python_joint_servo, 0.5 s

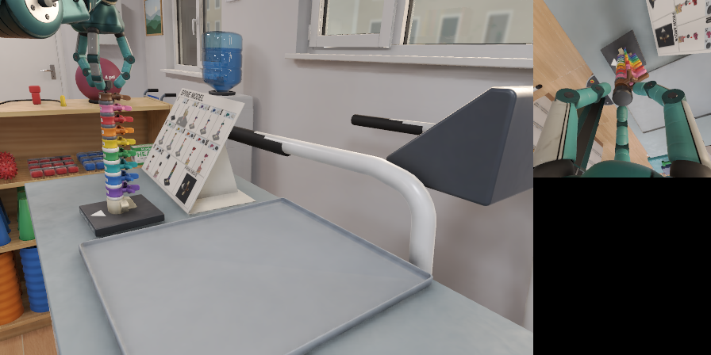R joints -40 50 73 44 -112 117, 444 392 1173, 0 0 -100, 56 -83 0, 39, tips 0 -28 152, 24 14 153, -24 14 153. Torso joints 844. Base. Camera 272 -439 1231, 55 77 -31, 82 -57 4
arm.servo_j([-0.690, 0.881, 1.274, 0.762, -1.953, 2.035])
arm.gripper.move(0.039)
arm.move_thumb(0.000, -0.028, 0.152)
arm.move_index(0.024, 0.014, 0.153)
arm.move_middle(-0.024, 0.014, 0.153)
torso.move(0.844)
base.move(0.000, 0.000, 0.000)

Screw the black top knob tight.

arm.servo_j([-0.690, 0.882, 1.272, 0.762, -1.953, 2.034])
arm.gripper.move(0.015)
arm.move_thumb(0.000, -0.020, 0.152)
arm.move_index(0.017, 0.010, 0.153)
arm.move_middle(-0.017, 0.010, 0.153)
